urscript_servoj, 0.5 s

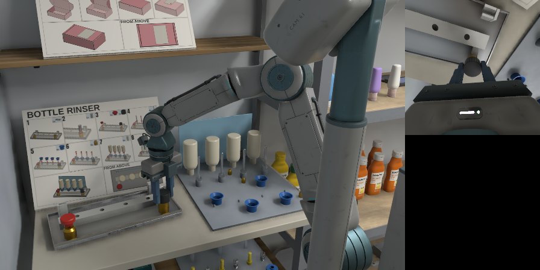R joints -5 24 38 102 -17 60 22, 460 271 63, -1 0 -100, 45 -89 0, 39. Torso joints 328. Base. Camera -456 498 633, 87 -33 -38, -35 -94 0
servoj([-0.0791, 0.4265, 0.6611, 1.7746, -0.2914, 1.0460, 0.3826])
rq_move(164)
set_torso([0.328])
set_base([0.000, 0.000, 0.0000])

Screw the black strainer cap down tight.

servoj([-0.2540, 0.3893, 0.4341, 1.7728, -0.1867, 1.0243, 1.2567])
rq_move(254)
set_base([0.000, 0.000, -0.0002])
